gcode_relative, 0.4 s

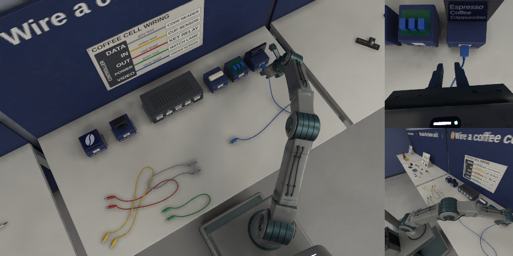R 667 -377 85, 42 10 -90, 14 -99 -4, 23. Base. Camera 120 313 1441, 32 -17 -93, -49 -87 -1

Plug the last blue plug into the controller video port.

G91 G1 X-54.6 Y82.9 Z10.4 A8.5 B1.4 C24.8 S22.9
